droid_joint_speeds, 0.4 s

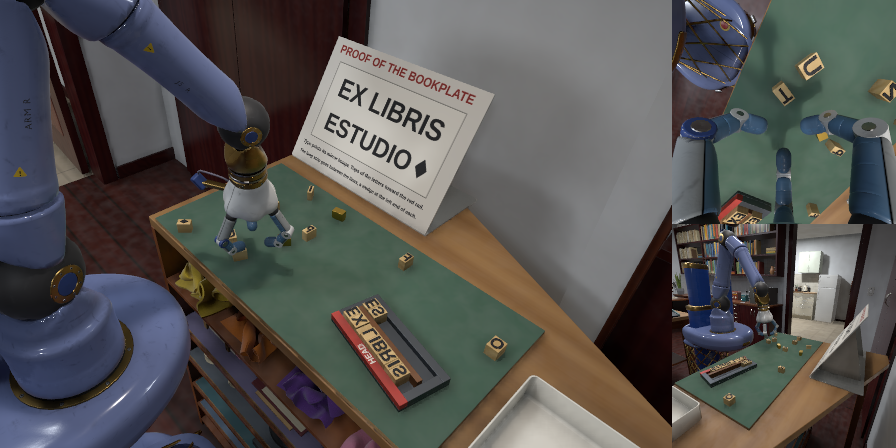R joints -30 8 -29 134 19 36 -18, 388 45 63, 7 12 -99, 99 8 8, 40, tips 0 -28 132, 24 14 133, -24 14 133. Torso joints 453. Base. Camera 55 -555 642, 51 59 -62, 77 -64 4

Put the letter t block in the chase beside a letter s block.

[-0.06, 0.05, 0.19, 0.07, 0.16, -0.11, -0.16, 0.72, 0.000, 0.000, 0.000, 0.000, 0.000, 0.000, 0.000, 0.000, 0.000, 0.000, 0.000, 0.000, 0.000]
